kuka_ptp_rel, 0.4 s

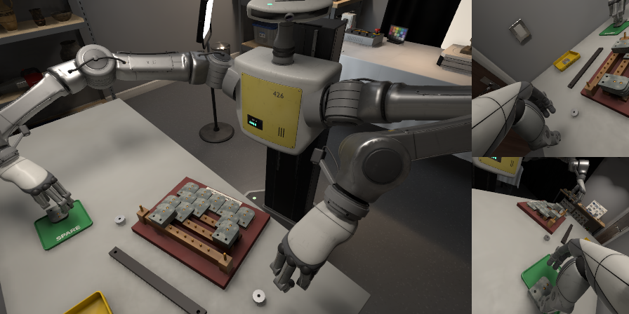R joints 96 53 -121 46 -12 84 70, 715 -282 53, -1 0 -100, -23 97 0, 63, tips 12 12 134, 26 90 135, 7 90 136, -11 43 71. L joints 128 101 -122 139 77 -50 53, 527 329 127, 0 0 -100, -97 23 0, 35, tips 14 -25 134, 25 -76 135, 7 -77 135, -11 -43 71. Torso joints 557. Base. Camera 772 408 589, -58 -50 -64, -63 78 -4

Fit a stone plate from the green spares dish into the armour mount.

R: PTP_REL {A1 1.99, A2 4.15, A3 -2.53, A4 8.05, A5 2.68, A6 -13.14, A7 11.16}
R: GRIP(62.4)
L: PTP_REL {A1 0.56, A2 0.01, A3 0.30, A4 -0.25, A5 1.01, A6 -0.46, A7 -0.52}
L: GRIP(36.0)
SET_torso({t1 -4.5})
